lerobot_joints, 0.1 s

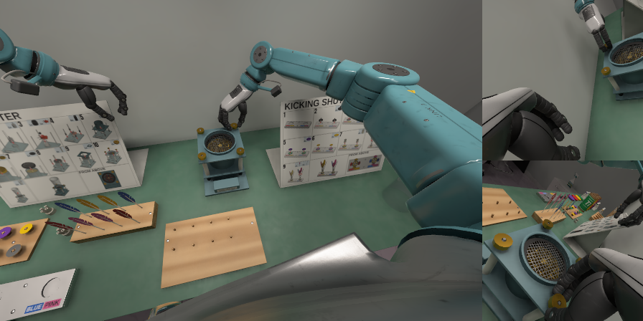R joints 94 31 -87 63 119 -70 -65, 584 -146 157, 0 0 -100, -1 100 0, 19, tips 15 28 124, 21 62 126, 4 63 125. L joints 83 29 -45 68 77 -84 -25, 634 189 253, 0 0 -100, -59 80 0, 19, tips 15 -30 125, 21 -64 126, 4 -64 125. Torso joints 271. Base. Head -19 53. Camera 153 -24 537, 57 -20 -80, -33 -95 0
{"right_j1.pos": 93.6, "right_j2.pos": 30.9, "right_j3.pos": -87.4, "right_j4.pos": 62.6, "right_j5.pos": 119.2, "right_j6.pos": -70.1, "right_j7.pos": -65.5, "right_grip.pos": 20, "right_thumb_x.pos": 15.2, "right_thumb_y.pos": 28.1, "right_thumb_z.pos": 124.4, "right_index_x.pos": 21.4, "right_index_y.pos": 61.6, "right_index_z.pos": 125.8, "right_middle_x.pos": 4.0, "right_middle_y.pos": 62.8, "right_middle_z.pos": 125.0, "left_j1.pos": 83.1, "left_j2.pos": 29.3, "left_j3.pos": -44.8, "left_j4.pos": 68.1, "left_j5.pos": 76.6, "left_j6.pos": -83.6, "left_j7.pos": -24.7, "left_grip.pos": 20, "left_thumb_x.pos": 15.0, "left_thumb_y.pos": -29.8, "left_thumb_z.pos": 124.5, "left_index_x.pos": 21.2, "left_index_y.pos": -64.3, "left_index_z.pos": 125.8, "left_middle_x.pos": 3.7, "left_middle_y.pos": -64.1, "left_middle_z.pos": 125.1, "t1.pos": 270.7, "forward.pos": 0.0, "left.pos": 0.0, "turn_left.pos": 0.0, "pan.pos": -19.0, "tilt.pos": 52.8}

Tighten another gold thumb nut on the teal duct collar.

{"right_j1.pos": 93.7, "right_j2.pos": 31.8, "right_j3.pos": -87.6, "right_j4.pos": 64.2, "right_j5.pos": 118.5, "right_j6.pos": -68.6, "right_j7.pos": -63.0, "right_grip.pos": 4, "right_thumb_x.pos": 16.2, "right_thumb_y.pos": 39.1, "right_thumb_z.pos": 121.4, "right_index_x.pos": 20.5, "right_index_y.pos": 53.7, "right_index_z.pos": 122.9, "right_middle_x.pos": 4.3, "right_middle_y.pos": 59.9, "right_middle_z.pos": 124.2, "left_j1.pos": 83.1, "left_j2.pos": 29.3, "left_j3.pos": -44.9, "left_j4.pos": 68.1, "left_j5.pos": 76.6, "left_j6.pos": -83.6, "left_j7.pos": -24.7, "left_grip.pos": 20, "left_thumb_x.pos": 15.0, "left_thumb_y.pos": -29.9, "left_thumb_z.pos": 124.5, "left_index_x.pos": 21.2, "left_index_y.pos": -64.7, "left_index_z.pos": 125.8, "left_middle_x.pos": 3.7, "left_middle_y.pos": -64.1, "left_middle_z.pos": 125.1, "t1.pos": 270.7, "forward.pos": 0.0, "left.pos": 0.1, "turn_left.pos": 0.0, "pan.pos": -18.8, "tilt.pos": 52.8}
